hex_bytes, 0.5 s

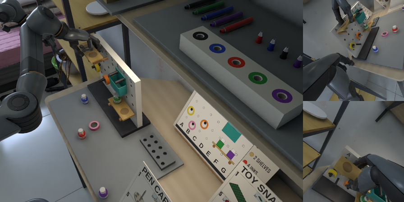R -274 653 886, 6 100 0, 86 -5 51, 51, tips 19 40 122, 29 107 123, 6 108 125, -13 40 67. L -481 736 1019, 0 100 0, -100 0 7, 71, tips 17 13 122, 29 -105 124, 6 -44 75, -13 -40 66. Camera 921, 0 73 69, 100 0 0

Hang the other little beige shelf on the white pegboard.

80880087480F80481B9F9800800800800800800800800800800800800800800800800800800452800800800800800800800800800800800800
